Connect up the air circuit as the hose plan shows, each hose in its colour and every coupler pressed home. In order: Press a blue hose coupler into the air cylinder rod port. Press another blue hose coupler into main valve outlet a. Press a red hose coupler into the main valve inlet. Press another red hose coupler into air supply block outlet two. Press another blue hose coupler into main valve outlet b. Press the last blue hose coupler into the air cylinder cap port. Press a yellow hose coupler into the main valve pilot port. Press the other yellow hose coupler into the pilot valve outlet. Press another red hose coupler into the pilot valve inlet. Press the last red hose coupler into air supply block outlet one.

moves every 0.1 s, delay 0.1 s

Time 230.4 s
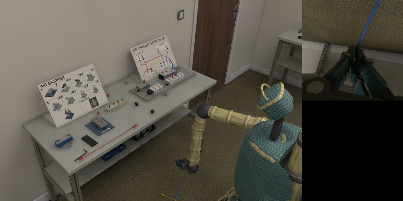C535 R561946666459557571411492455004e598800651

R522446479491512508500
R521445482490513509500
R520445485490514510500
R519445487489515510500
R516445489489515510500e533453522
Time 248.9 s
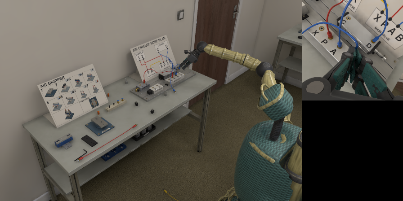C535 R567771764443580516527500596002e705744699

hold
hold
hold
hold
hold
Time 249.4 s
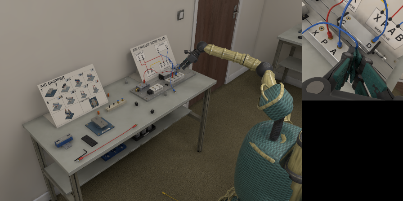C535 R567771764443580516527500596002e705744699

hold
hold
hold
hold
hold
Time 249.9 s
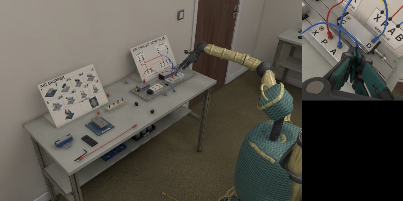C535 R567771764443580516527500596002e705744699

hold
hold
hold
hold
hold
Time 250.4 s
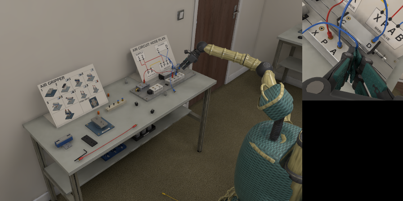C535 R567771764443580516527500596002e705744699

hold
hold
hold
hold
hold
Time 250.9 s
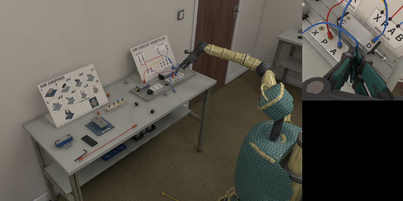C535 R567771764443580516527500596002e705744699

hold
hold
hold
hold
hold
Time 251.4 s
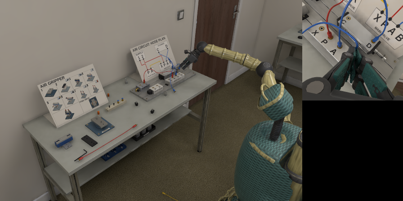C535 R567771764443580516527500596002e705744699

hold
hold
hold
hold
hold
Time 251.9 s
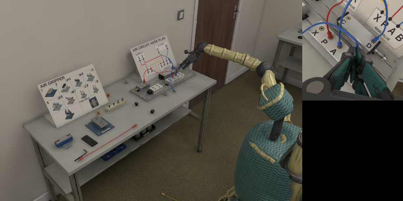C535 R567771764443580516527500596002e705744699

hold
hold
hold
hold
hold
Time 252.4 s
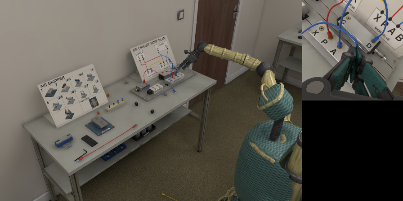C535 R567771764443580516527500596002e705744699

hold
hold
hold
hold
hold
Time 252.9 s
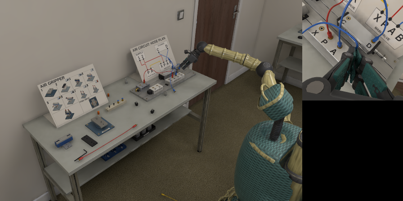C535 R567771764443580516527500596002e705744699

hold
hold
hold
hold
hold
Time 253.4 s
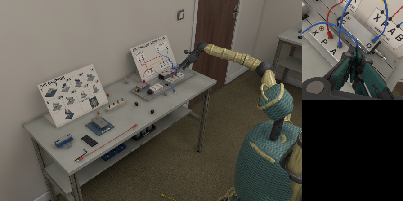C535 R567771764443580516527500596002e705744699

hold
hold
hold
hold
hold
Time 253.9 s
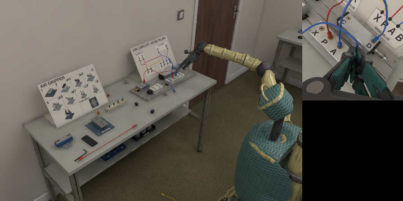C535 R567771764443580516527500596002e705744699

hold
hold
hold
hold
hold
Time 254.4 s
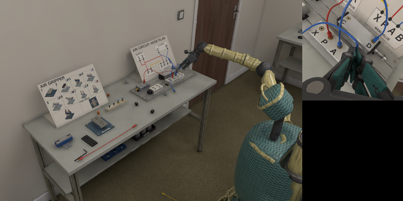C535 R567771764443580516527500596002e705744699

hold
hold
hold
hold
hold
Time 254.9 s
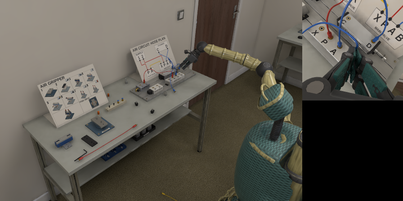C535 R567771764443580516527500596002e705744699

hold
hold
hold
hold
hold
